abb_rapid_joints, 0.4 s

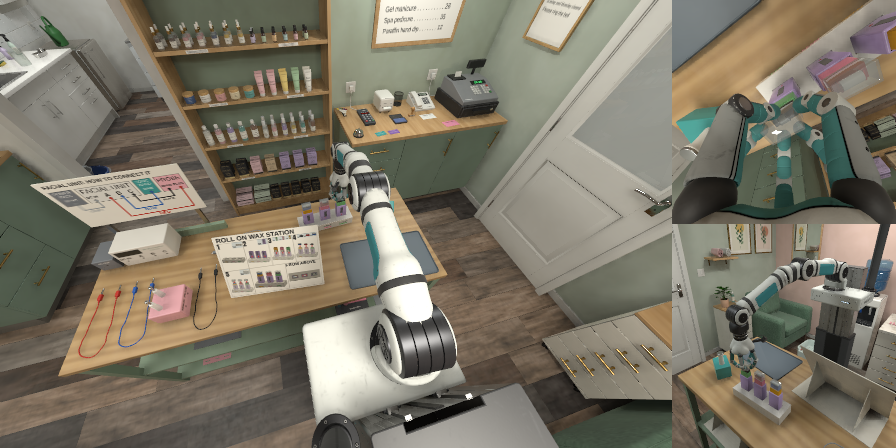R joints 4 76 38 -1 69 -8, 780 -52 189, -7 -1 -100, 99 8 -7, 24, tips 0 -21 144, 29 -9 147, 12 16 144, -11 16 144, -28 -9 146. Torso joints 924. Base. Head -14 53. Camera 17 168 1002, 58 -15 -80, -25 -97 0
MoveAbsJ [4.0,76.3,38.5,-0.7,68.8,-8.3], vmax, fine, tool0;
g_MoveTo 24.2;
Set_thumb [0.0,-20.8,144.1];
Set_index [28.5,-8.5,146.7];
Set_middle [11.9,16.1,144.0];
Set_ring [-11.2,15.9,143.8];
Set_little [-28.2,-8.6,146.5];
Set_torso [923.6];
Set_base [0.0,0.0,0.0];
Set_head [-14.3,52.7];

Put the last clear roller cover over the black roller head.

MoveAbsJ [4.0,77.0,37.6,-0.7,69.0,-8.3], vmax, fine, tool0;
g_MoveTo 9.2;
Set_thumb [0.0,-19.7,143.8];
Set_index [13.7,-5.2,139.9];
Set_middle [10.9,12.5,142.7];
Set_ring [-9.0,11.2,141.8];
Set_little [-14.3,-5.3,140.5];
Set_base [0.1,0.0,0.0];
